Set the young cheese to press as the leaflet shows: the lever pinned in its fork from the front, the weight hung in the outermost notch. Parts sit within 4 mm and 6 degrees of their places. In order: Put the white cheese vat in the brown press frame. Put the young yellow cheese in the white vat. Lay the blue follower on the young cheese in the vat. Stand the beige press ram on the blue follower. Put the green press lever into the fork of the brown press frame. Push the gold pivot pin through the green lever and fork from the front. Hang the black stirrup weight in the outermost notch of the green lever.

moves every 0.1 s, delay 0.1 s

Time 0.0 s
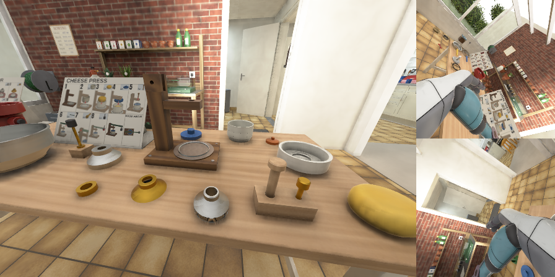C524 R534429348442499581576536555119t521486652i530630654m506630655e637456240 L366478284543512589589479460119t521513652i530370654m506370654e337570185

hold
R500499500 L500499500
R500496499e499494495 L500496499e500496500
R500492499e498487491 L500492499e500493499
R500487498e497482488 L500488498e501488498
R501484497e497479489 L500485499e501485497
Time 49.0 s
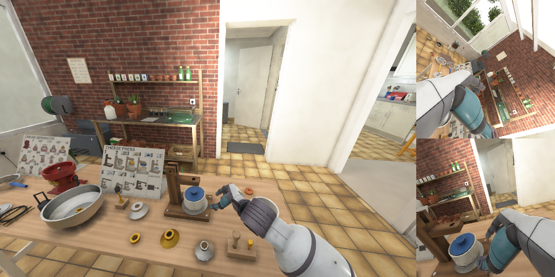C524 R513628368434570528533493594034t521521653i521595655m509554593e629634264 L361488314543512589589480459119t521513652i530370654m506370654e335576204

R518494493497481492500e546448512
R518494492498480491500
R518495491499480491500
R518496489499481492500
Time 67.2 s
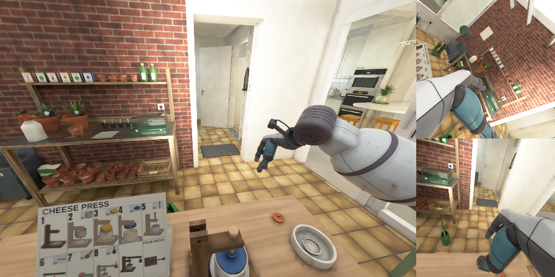C524 R554580370466594505518501598031t521522653i522593654m509554593e654580283 L361488314543512589589480459119t521514652i533371654m508370654e335576204

hold
Li501500500
hold
L501500502500500501500t500498501i500505501m500502500
L505501508502502504500t500495501i500508501m500506500
L509502516505505508500t500492501i500510500m500509500
L513504524507507512500t500489501i500510500m500510500
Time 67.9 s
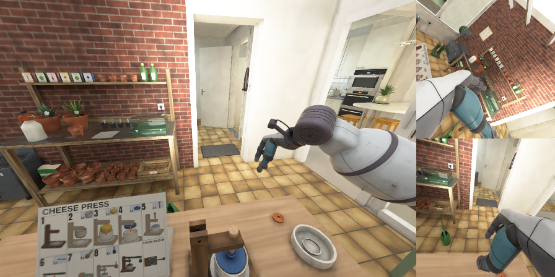C524 R554580370466594505518501598031t521522653i522593654m509554593e654580283 L362488316544512589589484458115t521511652i533377655m509374654e335577205

L514507528508509514500t500488501i500510500m500511500
L515509528508510515500i500511500m500511500
L514511526509511515500t500496499i500511500m500511500
L514513524509512514500t500499498i500511500m500511500
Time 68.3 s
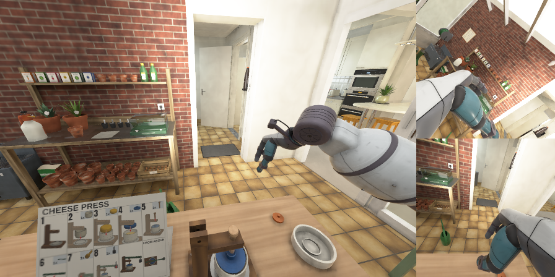C524 R554580370466594505518501598031t521522653i522593654m509554593e654580283 L368491327553513584584506446088t522497655i533391655m509387654e337583208

L513517523509513513500t500496499i500511500m500511500
L512518522508514513500t500492500i500511500m500511500
L511520521508514513500t500490500i500511500m500511500
L511520519508514512500t500489500i500511500m500511500
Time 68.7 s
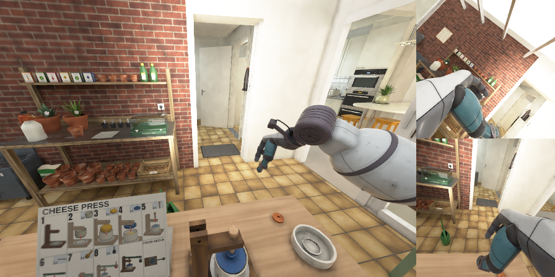C524 R554580370466594505518501598031t521522653i522593654m509554593e654580283 L374497335565516575570527434069t522492653i533404655m509401655e340591212

L510522518508514512500t500490500i500505500m500511500
L510523517507515512500t500490500i500505500m500505500
L509524517507515511500t500489500m500505500
L509525516506516511500t500489500
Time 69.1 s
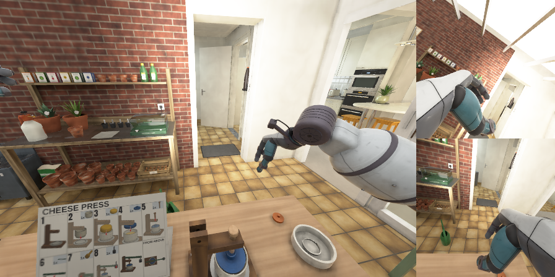C524 R554580370466594505518501598031t521522653i522593654m509554593e654580283 L379506342575521562549545425047t522480654i533413655m509412655e343598217

L509526516506516511500t500498499i500502499
L509526515506516511500t501489498i500507499m500507498
L509527514506516510500t500498500i501500500m500501500
L509527513506517510500t500497500i500499500m500501500
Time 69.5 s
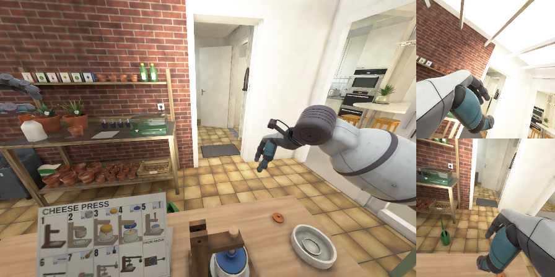C524 R554580370466594505518501598031t521522653i522593654m509554593e654580283 L383517348584528547525557422032t522470652i533418654m509417654e350606229

L508528512506517510500t500490498i499503499m500503499
L508529512505517510500t499500500i500498500m500498500
L508529512505517510500i500498501
L508529512505517510500
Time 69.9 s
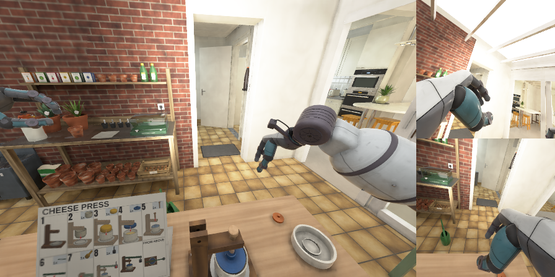C524 R554580370466594505518501598031t521522653i522593654m509554593e654580283 L387529352588537529498565424027t522465652i533417654m509417653e357609242

L508530512505517510500
L508530511505517510500
L507531510505518510500
L507531509504518510500
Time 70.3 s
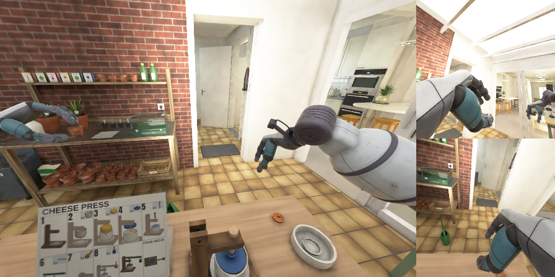C524 R554580370466594505518501598031t521522653i522593654m509554593e654580283 L390542355588547512472569433034t521469653i534415655m509415654e362608254

L507531510504518509500
L508531509504518509500
L508531509505518509500
L507531508505518509500
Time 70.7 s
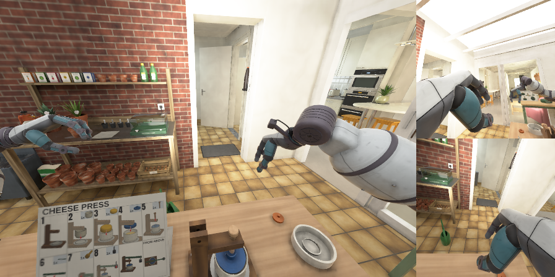C524 R554580370466594505518501598031t521522653i522593654m509554593e654580283 L393555358582557494449568448034t521469653i534415655m509415654e366605265

L507532508505518509500
L508532508505518509500e503481519
L508532508505518508500e498476515
L506532506505518508500e502478517
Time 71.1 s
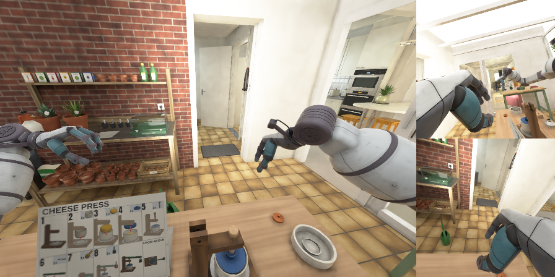C524 R554579370466594505518501598031t521522653i522593654m509554593e654580283 L396568360572566479431565469034t521469653i534415655m509415654e368598273

L507531506505517508500e505480518
L507529506504516507500e497474512
L506525505504514506500e487464506
L504522503504513505500e485460503
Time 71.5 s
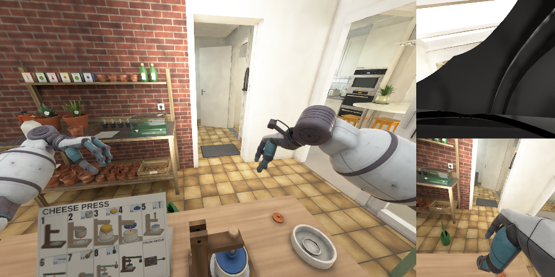C524 R554580370466594505518501598031t521522653i522593654m509554593e654580283 L398581362559574468420560490034t521469653i534415655m509415654e368588279

L504521502504512505500e488459505
L504521503504511505500e492460507
L505520503504511504500e496459509
L504520503504510504500e499460511
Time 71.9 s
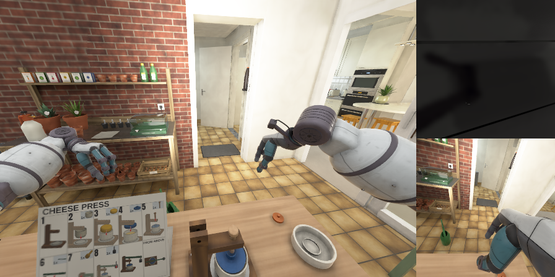C524 R554580370466594505518501598031t521522653i522593654m509554593e654580283 L399590363549579463417555507034t521469653i534415655m509415654e364572282

L504520502504510504500e502459513
L503520502504510504500e507460516
L504521502504511504500e513461518
L504521502504511504500e517463520
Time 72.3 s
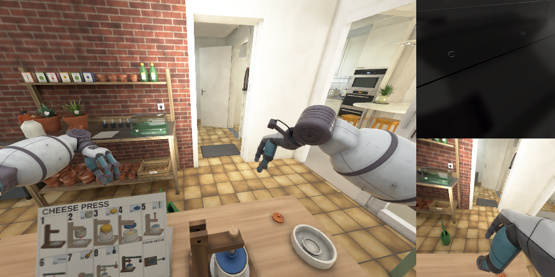C524 R554580370466594505518501598031t521522653i522593654m509554593e654580283 L400598364540583461417551522034t521469653i534415655m509415654e367556288

L504521502504512504500e521467521
L504523502505513505500e525469523
L504527502506515505500e529474524
L504529501507517505500e529481522
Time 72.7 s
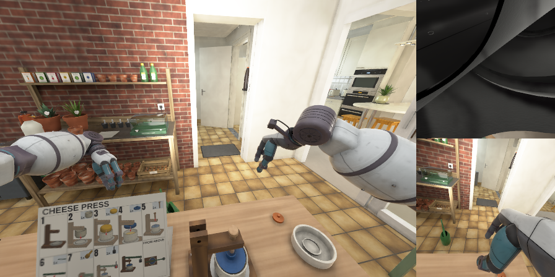C524 R554580370466594505518501598031t521522653i522593654m509554593e654580283 L401607364529587460420545540034t521469653i534415655m509415654e377544297

L504532501507518505500e523497517
L504530501508518505500e513507511
L503533500508518505500e506516505
L502531500509519504500e501517501
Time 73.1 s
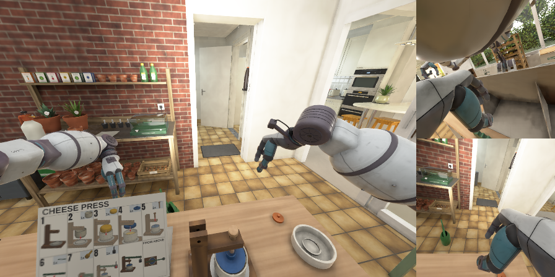C524 R554580370466594505518501598031t521522653i522593654m509554593e654580283 L402620365515592464430536562034t521469653i534415655m509415654e383546301

L502530500509518503500e501514501
L502530500510518503500
L502528500510518502500
L502528499510517501500
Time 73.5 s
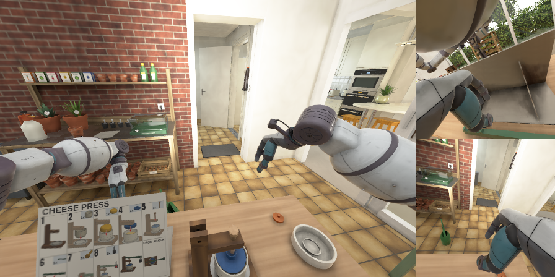C524 R554579370466594505518501598031t521522653i522593654m509554593e654580283 L402632365503597474448524582034t521469653i534415655m509415654e383550301

L500527499511517501500e495497497
L499525499512517500500e492494495
L498523498512516499500e489494492
L498521498511514498500
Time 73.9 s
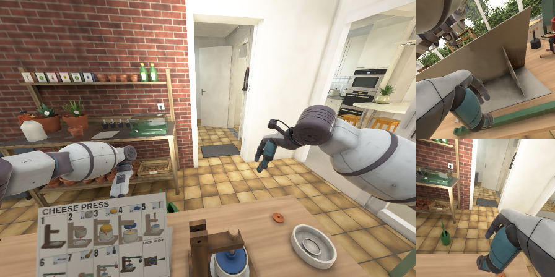C524 R554580370466594505518501598031t521522653i522593654m509554593e654580283 L402643366499599489469510595034t521469653i534415655m509415654e381549300

L497516498509512499500
L498511499506508499500
hold
hold
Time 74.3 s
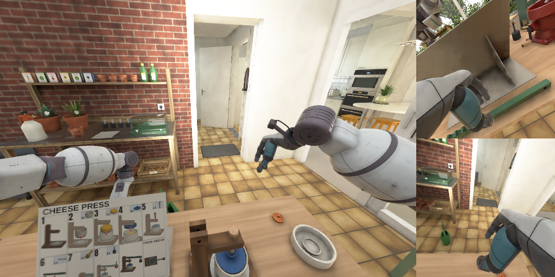C524 R554580370466594505518501598031t521522653i522593654m509554593e654580283 L401649366500600500483500599034t521469653i534415655m509415654e377549297

L501500500500500500500
hold
hold
L499507499
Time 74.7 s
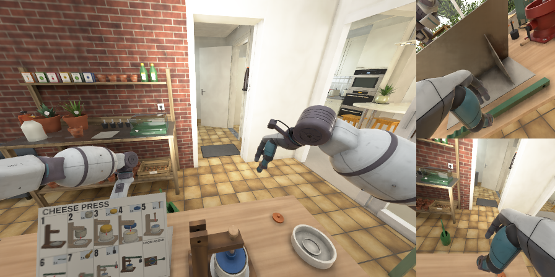C524 R554580370466594505518501598031t521522653i522593654m509554593e654580283 L401649366500600500484500599034t521469653i534415655m509415654e377549297

L498515499500499500500
L498520498e502510502
L498519500500499500500e503508502
L499517500e504507502
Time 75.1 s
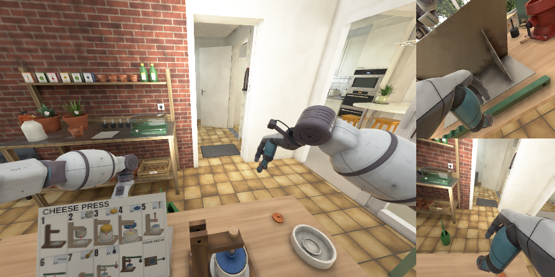C524 R554580370466594505518501598031t521522653i522593654m509554593e654580283 L401655365500600500483500599034t521469653i534415655m509415654e378552298

L500515500
L501512500
L501513499
L500509500
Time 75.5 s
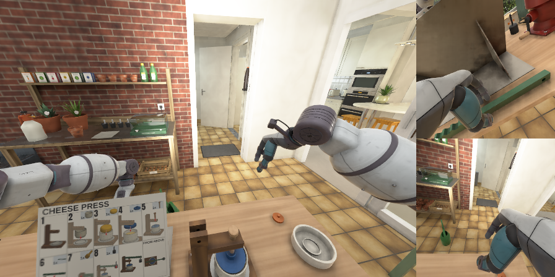C524 R554580370466594505518501598031t521522653i522593654m509554593e654580283 L401661365500600499482501598034t521469653i534415655m509415654e379555299

L500504500
hold
hold
hold
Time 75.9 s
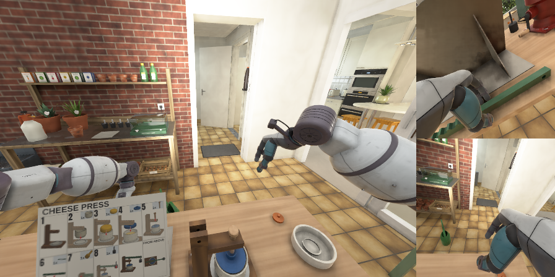C524 R554580370466594505518501598031t521522653i522593654m509554593e654580283 L401663365500600500482500598034t521469653i534415655m509415654e380556299

Lt500498501i500504500m500502501
Lt500496501i500506500m500504501
Lt500495500i500506500m500505500
Lt500494500i500506500m500506500
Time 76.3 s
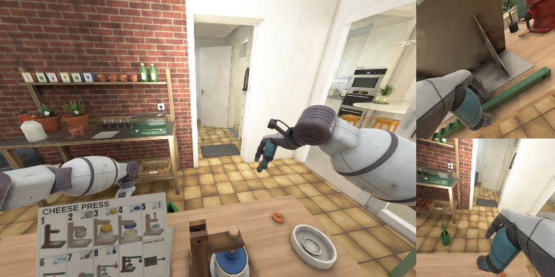C524 R554580370466594505518501598031t521522653i522593654m509554593e654580283 L401663365500600500482500598026t521466654i534420655m509418655e380556298

Lt500494500i500506500m500506500
Lt500495500i500506500m500505500
Lt500495500i500506500m500506500
Lt500494500i500501500m500506500
